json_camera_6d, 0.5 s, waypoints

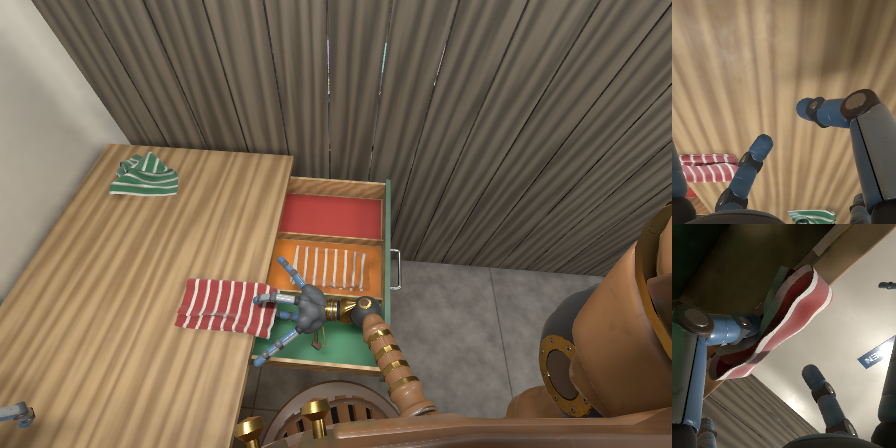R -198 231 923, -98 0 19, -16 -55 -82, 70, tips 0 -45 179, 145 0 158, 0 45 179, -146 0 157. L -626 397 623, 2 42 91, -78 57 -25, 44, tips 0 32 179, 146 0 158, 0 -32 179, -146 0 158. Base. Head -15 57. Camera 1738, 0 -54 -84
{"right": {"position": [-0.198, 0.231, 0.923], "rotation": [-0.106, 0.834, -0.542, -0.163, -0.552, -0.818], "gripper": 0.070, "thumb": [0.000, -0.045, 0.179], "index": [0.145, 0.000, 0.158], "middle": [0.000, 0.045, 0.179], "ring": [-0.146, 0.000, 0.157]}, "left": {"position": [-0.626, 0.397, 0.623], "rotation": [0.622, 0.705, -0.340, -0.783, 0.569, -0.253], "gripper": 0.044, "thumb": [0.000, 0.032, 0.179], "index": [0.146, 0.000, 0.158], "middle": [0.000, -0.032, 0.179], "ring": [-0.146, 0.000, 0.158]}, "base": [0.000, 0.000, 0.000], "head": [-0.261, 0.995]}

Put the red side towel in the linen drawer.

{"right": {"position": [-0.197, 0.233, 0.925], "rotation": [-0.106, 0.834, -0.542, -0.165, -0.552, -0.817], "gripper": 0.059, "thumb": [0.000, -0.040, 0.179], "index": [0.146, 0.000, 0.158], "middle": [0.000, 0.039, 0.179], "ring": [-0.146, 0.000, 0.158]}, "left": {"position": [-0.626, 0.397, 0.623], "rotation": [0.622, 0.705, -0.340, -0.783, 0.569, -0.253], "gripper": 0.044, "thumb": [0.000, 0.032, 0.179], "index": [0.146, 0.000, 0.157], "middle": [0.000, -0.031, 0.179], "ring": [-0.146, 0.000, 0.158]}, "base": [0.000, 0.000, 0.000], "head": [-0.262, 0.995]}
